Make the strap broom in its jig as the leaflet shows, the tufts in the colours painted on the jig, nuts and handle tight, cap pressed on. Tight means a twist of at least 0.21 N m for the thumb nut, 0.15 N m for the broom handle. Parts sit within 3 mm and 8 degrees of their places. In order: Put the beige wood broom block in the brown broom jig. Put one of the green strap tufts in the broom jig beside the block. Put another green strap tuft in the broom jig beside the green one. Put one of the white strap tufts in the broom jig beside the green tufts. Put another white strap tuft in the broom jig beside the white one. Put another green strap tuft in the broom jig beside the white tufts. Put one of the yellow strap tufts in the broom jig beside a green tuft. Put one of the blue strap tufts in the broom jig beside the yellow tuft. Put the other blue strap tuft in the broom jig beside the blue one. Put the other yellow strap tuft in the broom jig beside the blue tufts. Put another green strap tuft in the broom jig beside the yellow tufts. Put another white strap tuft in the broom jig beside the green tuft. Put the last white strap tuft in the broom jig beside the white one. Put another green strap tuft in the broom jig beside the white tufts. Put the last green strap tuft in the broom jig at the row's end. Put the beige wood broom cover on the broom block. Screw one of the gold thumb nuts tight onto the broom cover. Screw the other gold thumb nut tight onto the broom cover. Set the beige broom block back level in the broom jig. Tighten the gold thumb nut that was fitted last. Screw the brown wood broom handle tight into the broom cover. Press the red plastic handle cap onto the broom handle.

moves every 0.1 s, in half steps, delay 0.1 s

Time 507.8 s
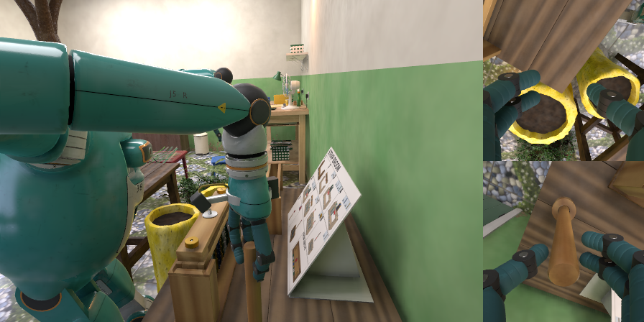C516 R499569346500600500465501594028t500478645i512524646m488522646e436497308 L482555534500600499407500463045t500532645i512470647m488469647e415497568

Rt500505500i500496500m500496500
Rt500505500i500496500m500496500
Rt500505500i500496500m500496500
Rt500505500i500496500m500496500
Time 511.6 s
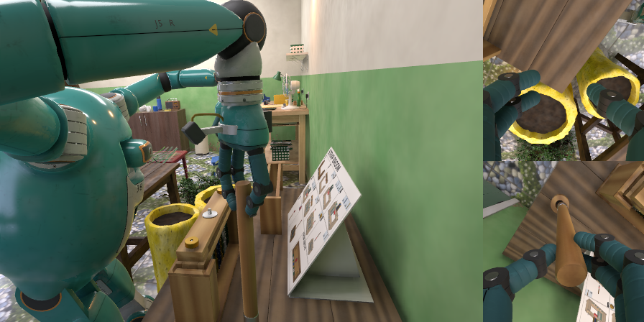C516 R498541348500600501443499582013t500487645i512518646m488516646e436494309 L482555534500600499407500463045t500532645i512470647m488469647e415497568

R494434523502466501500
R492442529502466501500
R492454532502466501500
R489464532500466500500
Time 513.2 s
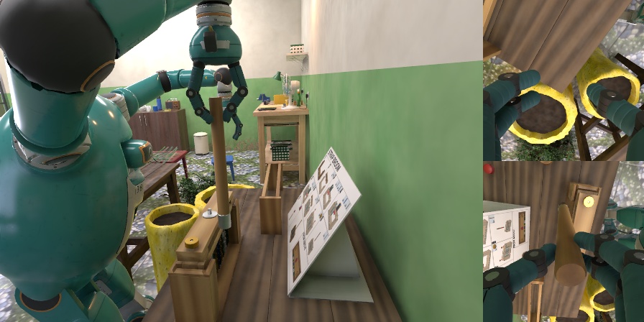C516 R487514384497600501401497490013t500487645i512518646m488516646e459488325 L482555534500600499407500463045t500532645i512470647m488469647e415497568

R484496546502464501500
R483500543502464501500e517486527
R483504543500464500500e511480524
R482504542500464500500
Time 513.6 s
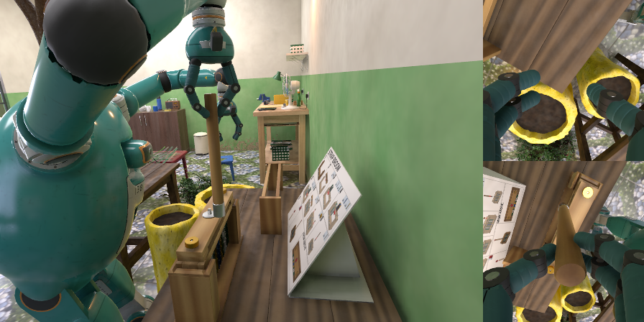C516 R483514394497600500407497464013t500487645i512518646m488516646e464486331 L483555534500600499407500463045t500532645i512470647m488469647e416497568

R483504540500464500500
R486506537500464500500
R487504538500464500500
R484504539500464500500
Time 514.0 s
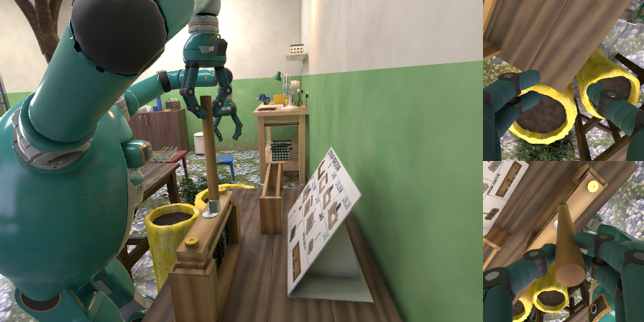C516 R480515403497600499420497440013t500487645i512518646m488516646e469485337 L482555534500600499407500463045t500532645i512470647m488469647e415497568

R484506539500464500500
R484508539502466501500e518496532
R486506537502468501500
R487506533500470500500
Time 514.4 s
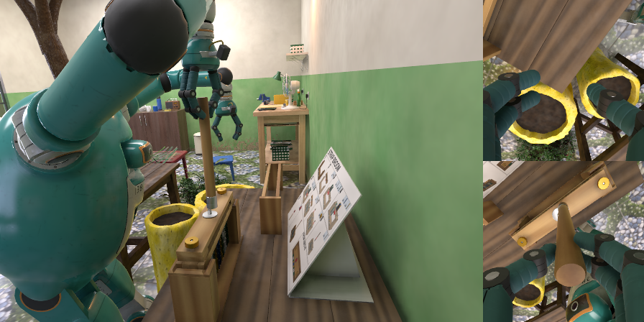C516 R477516411497600498438497422013t500487645i512518646m488516646e473485344 L482555534500600499407500463045t500532645i512470647m488469647e415497568

R490506525500476500500
R493502515500486500500
R496498505500494500500
hold
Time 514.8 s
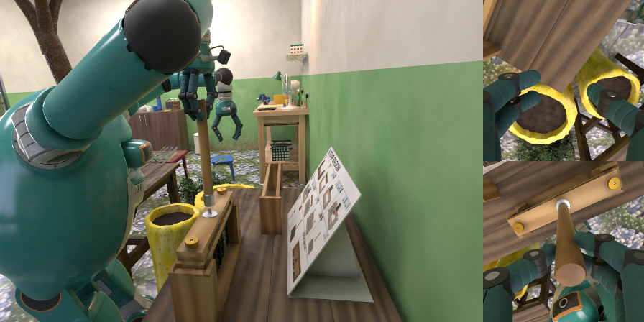C516 R475517416498600497450497413013t500487645i512518646m488516646e475485347 L483555534500600499407500463045t500532645i512470647m488469647e415497568

R500500500
hold
hold
hold
hold
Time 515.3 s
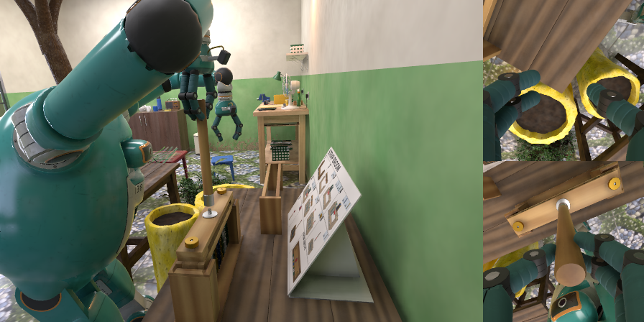C516 R475517416498600497451497413013t500487645i512518646m488516646e475485347 L482555534500600499407500463045t500532645i512470647m488469647e415497568

R498500499
R498502499
R500504497
R500504497
R498504499
R498504499501500498500
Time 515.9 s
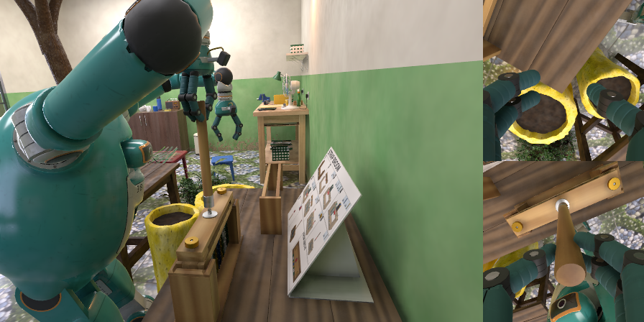C516 R475518415498600497451497413013t500487645i512518646m488516646e475485347 L482555534500600499407500463045t500532645i512470647m488469647e415497568

R500504500
R500502500
R498502499
hold
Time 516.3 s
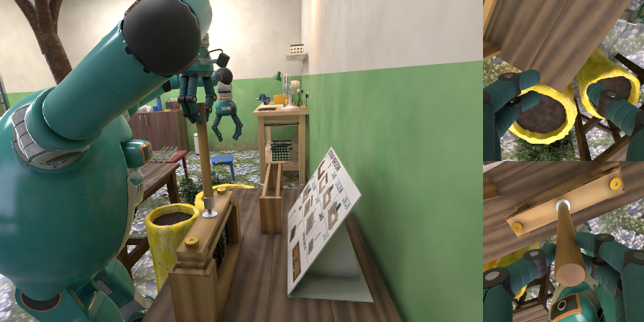C516 R475519415499600498451498413013t500487645i512518646m488516646e475486346 L482555534500600499407500463045t500532645i512470647m488469647e415497568

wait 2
R502500501
hold
R502502501
R499502502
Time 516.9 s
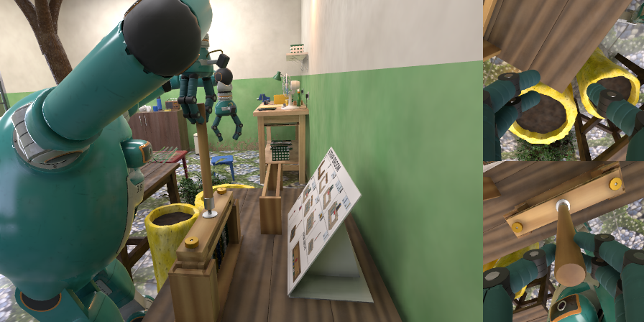C516 R475519415499600498451497413013t500487645i512518646m488516646e475486346 L482555534500600499407500463045t500532645i512470647m488469647e415497568

R499502502
R500502500
R500502500
R500502500
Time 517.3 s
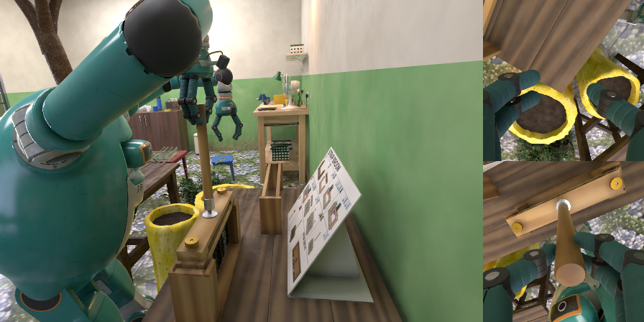C516 R474520415498600498451497413013t500487645i512518646m488516646e475486346 L482555534500600499407500463045t500532645i512470647m488469647e415497568

R500504500t500522489i500479491
R500504500
R500502500
R500502500
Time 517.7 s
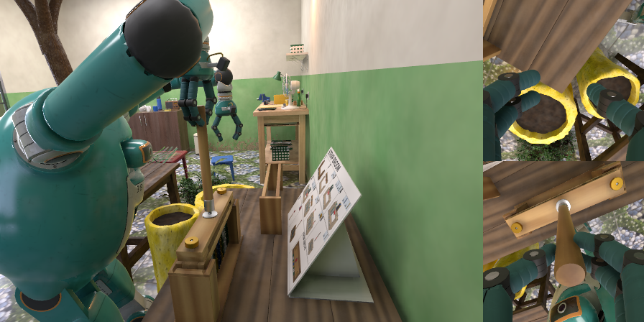C516 R474521415499600498451497413013t500487645i512518646m488516646e475487346 L482555534500600499407500463045t500532645i512470647m488469647e415497568

R500502500
R500502500502500501500
hold
hold
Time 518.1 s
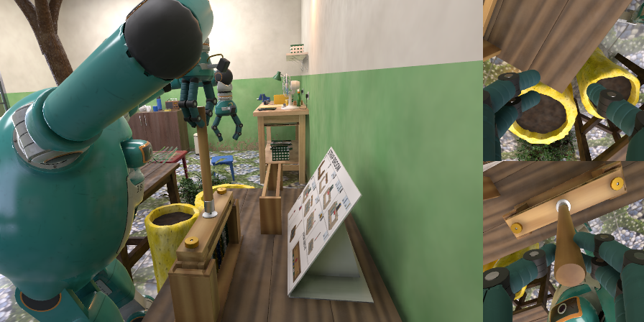C516 R475521415498600498451498413013t500487645i512518646m488516646e475487346 L482555534500600499407500463045t500532645i512470647m488469647e415497568

R500500500
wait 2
R500500500
hold
R500502500
R499504502
R498504499
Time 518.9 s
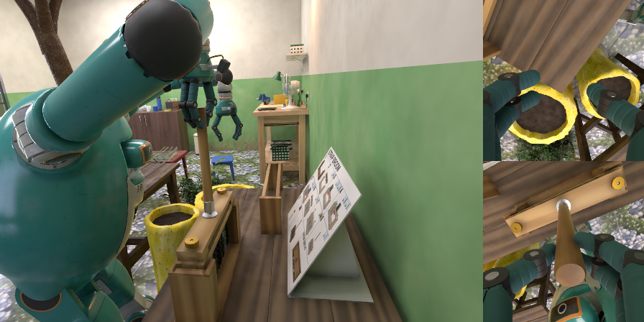C516 R475522415498600499451498413013t500487645i512518646m488516646e476487345 L482555534500600499407500463045t500532645i512470647m488469647e415497568

R498502499
R500504500
hold
hold
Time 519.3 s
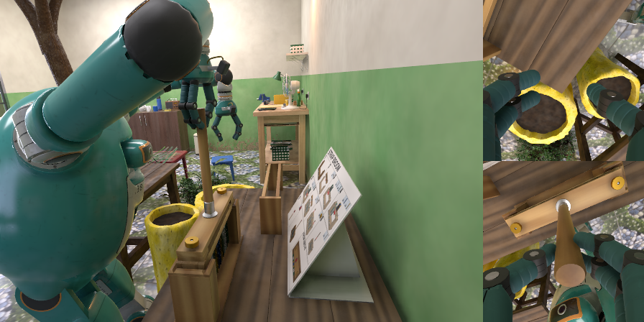C516 R474522415498600499451498413013t500487645i512517646m488516646e475487345 L482555534500600499407500463045t500532645i512470647m488469647e415497568

hold
hold
hold
R500504500500512500500
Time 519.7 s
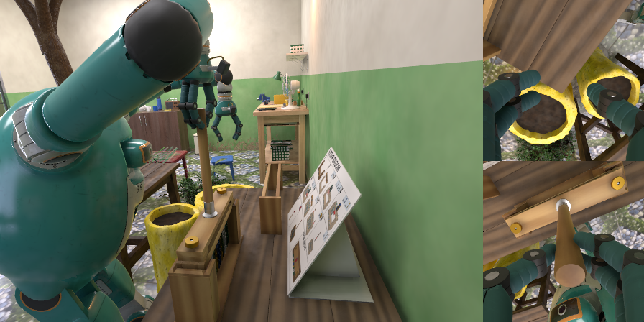C516 R474522415498600499451498413013t500487645i512517646m488516646e476488345 L482555534500600499407500463045t500532645i512470647m488469647e415497568

R500504500500526500500e494490495
R501504498500540500500
R501504498500552500500
R501504498500558500500
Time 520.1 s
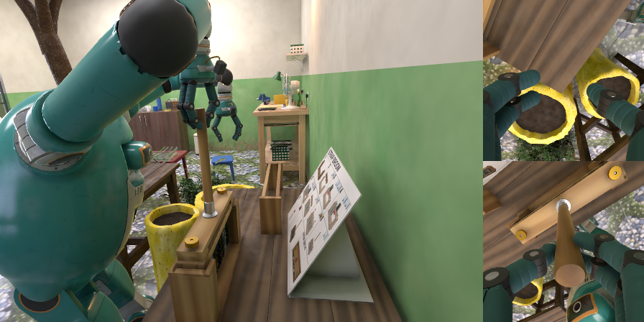C516 R475522415498600499429498429013t500487645i512517646m488516646e474486344 L482555535500600499407500463045t500532645i512470647m488469647e415498568

R503504497500560500500
R503504497500560500500e489488491
R501504498500560500500
R501504496500558500500
